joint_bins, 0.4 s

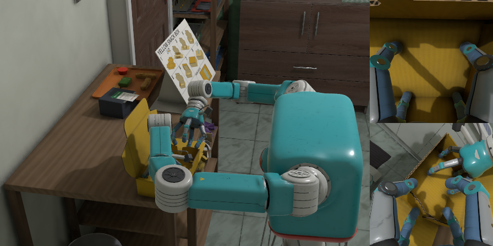R joints 55 53 -34 118 98 -61 67, 425 -73 77, 7 82 -57, 100 -5 4, 60, tips 0 -37 124, 37 0 123, 0 37 123, -38 0 123. L joints 92 35 -69 90 -88 93 -154, 474 66 14, 0 -1 -100, -67 75 -1, 111, tips 0 63 123, 63 0 123, 0 -61 123, -64 0 123. Torso joints 320. Base. Camera 121 1248 953, 20 -84 -51, -98 -22 -2

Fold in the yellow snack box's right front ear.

132 107 118 132 120 138 145 121 128 128 128 128 128 128 128 128 128 129 128 127 128 128 128 128 128 128 128 218 128 128 128 128 128 128 128 128 128 130 128 128 128 128 128 128
